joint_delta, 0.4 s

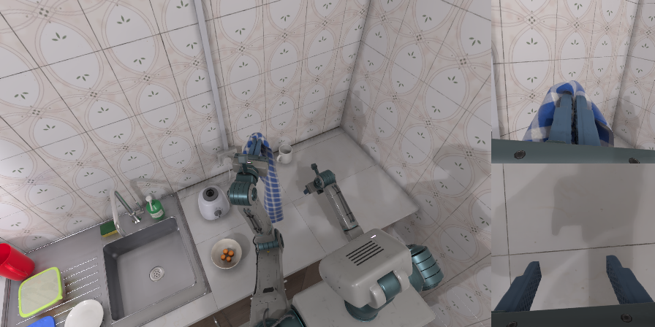R joints 23 9 94 9 -95 1, 659 -304 943, 37 1 -93, 0 -100 0, 70. L joints 58 -23 122 18 -95 -11, 604 18 1523, 79 -61 0, -61 -79 0, 3. Torso joints 857. Camera -10 277 2236, 60 -20 -77, -41 -91 -8

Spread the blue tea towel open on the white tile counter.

R491510515525514484500 L505506498505500505497
